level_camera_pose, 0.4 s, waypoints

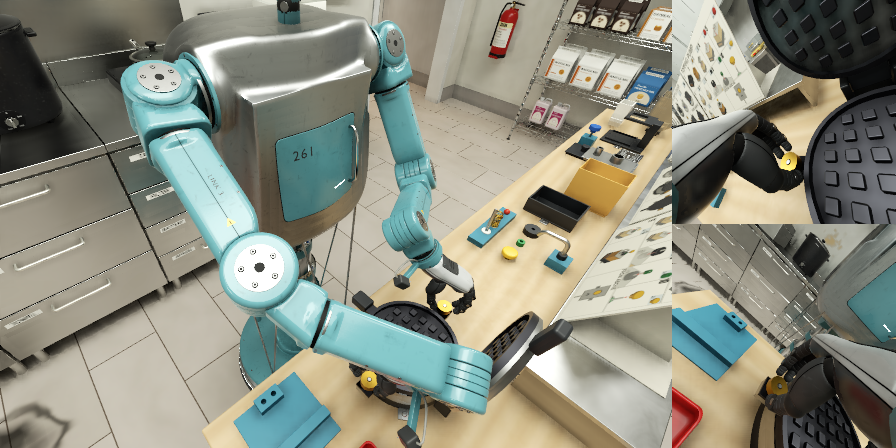R 81 606 260, -5 100 5, -67 -7 74, 31, tips 15 23 124, 21 69 125, 4 70 125. L 257 606 419, 7 100 -1, -98 7 17, 31, tips 15 -24 125, 21 -70 125, 4 -69 126. Base. Camera 1495, 3 67 74, 100 -4 0
R520651315495600505433493574031t500500500i500500500m500500500 L564652355507600499402507517031t500500500i500500500m500500500 B500500500

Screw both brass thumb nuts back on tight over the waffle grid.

R520651315495600505433493574005t505546478i499470488m500484494 L564652355507600499402507517007t506454477i499529488m501515493
